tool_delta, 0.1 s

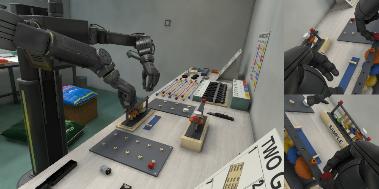R -42 280 668, 5 100 -2, 100 -5 -6, 9, tips 13 28 105, 20 50 105, 5 49 105, -8 35 49, -18 34 45. L 34 240 790, -12 99 -7, -52 0 85, 18, tips 13 -24 104, 20 -55 106, 5 -55 105, -8 -34 55, -18 -33 50. Base. Camera 377, 2 33 95, 100 -6 0

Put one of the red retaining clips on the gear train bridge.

R500500501500500500491t501506498i499496499m500498499r500500500l500500500 Lt500500500i500500500m500500500r500500500l500500500 B500500500
